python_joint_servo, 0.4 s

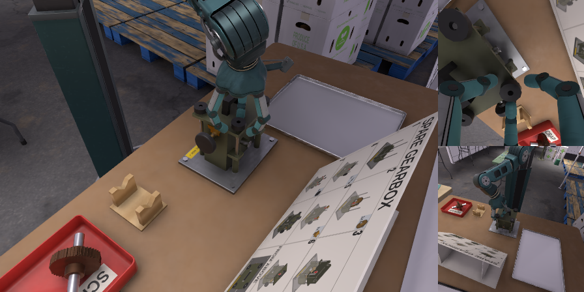R joints 73 45 35 25 -111 41, 256 -432 163, 0 0 -100, -37 -93 0, 45, tips 0 -31 152, 27 15 152, -27 16 152. Torso joints 817. Base. Camera 120 -893 571, 14 69 -70, 98 -19 1
arm.servo_j([1.279, 0.788, 0.606, 0.444, -1.933, 0.718])
arm.gripper.move(0.045)
arm.move_thumb(0.000, -0.031, 0.152)
arm.move_index(0.027, 0.015, 0.152)
arm.move_middle(-0.027, 0.016, 0.152)
torso.move(0.817)
base.move(0.000, 0.000, 0.000)

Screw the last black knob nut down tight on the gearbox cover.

arm.servo_j([1.278, 0.782, 0.620, 0.446, -1.941, 0.724])
arm.gripper.move(0.027)
arm.move_thumb(0.000, -0.020, 0.152)
arm.move_index(0.018, 0.010, 0.152)
arm.move_middle(-0.018, 0.011, 0.152)
